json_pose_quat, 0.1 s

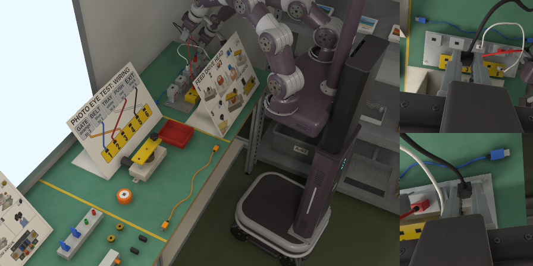R 655 -134 110, 38 5 -93, 13 -99 0, 17. L 605 66 314, 39 5 -92, 13 -99 0, 17. Base. Camera -381 1376 1456, 39 -56 -73, -82 -58 1
{"right": {"position": [0.655, -0.134, 0.110], "rotation": [0.011, -0.979, -0.063, -0.192], "gripper": 0.017}, "left": {"position": [0.605, 0.066, 0.314], "rotation": [0.012, -0.977, -0.063, -0.203], "gripper": 0.017}, "base": [0.000, 0.000, 0.000]}

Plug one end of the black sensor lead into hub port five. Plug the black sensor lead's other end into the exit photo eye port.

{"right": {"position": [0.655, -0.138, 0.108], "rotation": [0.011, -0.980, -0.062, -0.191], "gripper": 0.000}, "left": {"gripper": 0.000}}
